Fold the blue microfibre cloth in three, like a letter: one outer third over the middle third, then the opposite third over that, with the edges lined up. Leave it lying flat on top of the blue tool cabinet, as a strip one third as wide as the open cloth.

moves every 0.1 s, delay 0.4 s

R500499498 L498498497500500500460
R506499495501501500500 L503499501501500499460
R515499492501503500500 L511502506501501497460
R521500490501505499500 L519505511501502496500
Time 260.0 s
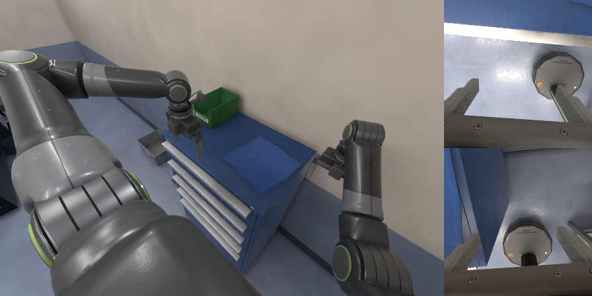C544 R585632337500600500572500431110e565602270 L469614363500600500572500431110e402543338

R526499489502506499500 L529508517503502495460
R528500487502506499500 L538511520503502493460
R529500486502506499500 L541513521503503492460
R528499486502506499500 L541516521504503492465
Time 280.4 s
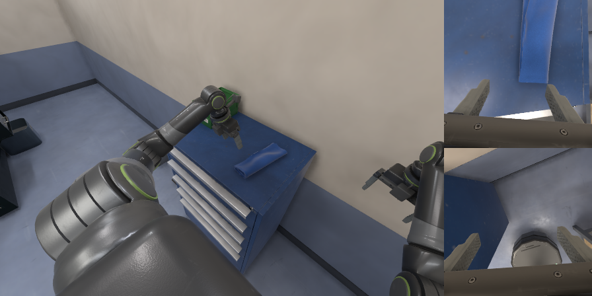C544 R622632321506599509551505414110e587607257 L510629386533594508560486421080e436608344

hold
hold
hold
hold
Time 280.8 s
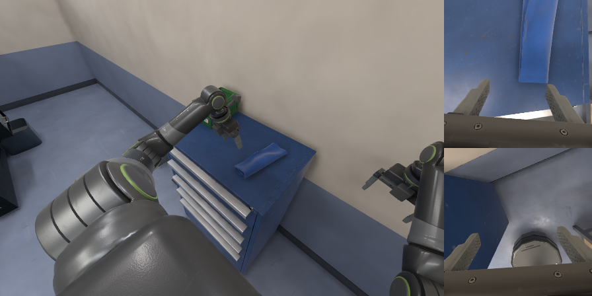C544 R622632321506599509551505414110e587607257 L510629386533594508560486421080e436608344

done
